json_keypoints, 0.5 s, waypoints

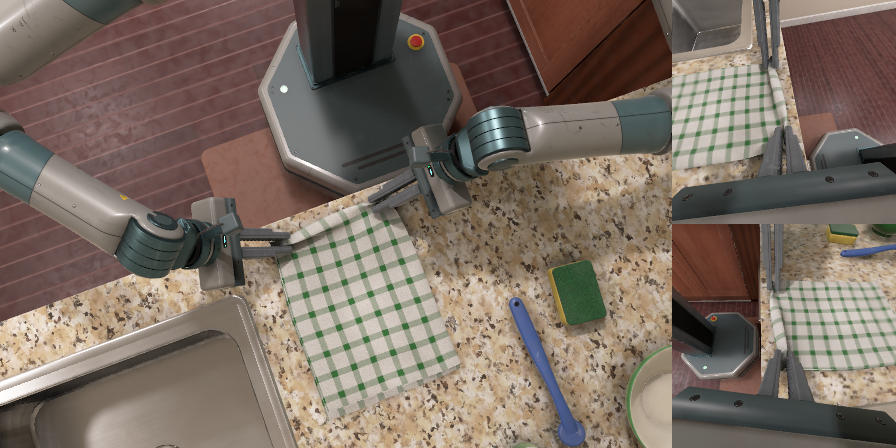R 409 -318 21, 12 56 -82, 98 -21 0, 12. L 400 -142 20, 0 -58 -81, -100 1 0, 7. Camera 525 -260 1003, -12 4 -99, 35 94 0
{"right": {"points": [394.0, -385.5, 118.8, 393.2, -314.6, 20.7, 424.5, -321.3, 20.8]}, "left": {"points": [400.5, -72.4, 117.5, 386.6, -142.3, 20.0, 413.3, -142.5, 20.0]}}

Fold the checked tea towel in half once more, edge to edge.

{"right": {"points": [406.5, -388.5, 114.9, 408.7, -318.2, 16.9, 432.8, -323.3, 16.9]}, "left": {"points": [411.3, -72.2, 113.6, 397.5, -141.1, 15.4, 424.6, -141.3, 15.4]}}
